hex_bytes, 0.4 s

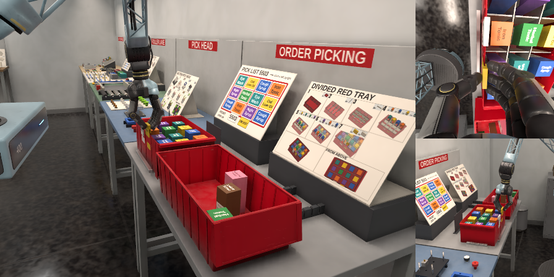R -230 325 1158, 9 100 4, 91 -10 41, 8, tips 0 -16 176, 30 13 178, 0 14 179, -30 13 177. Base. Camera 508, 1 31 95, 100 -2 0

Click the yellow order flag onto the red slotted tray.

8067F288B800800800FFF8008B27AC8007AB7E18007967D88007AA7E9800800800
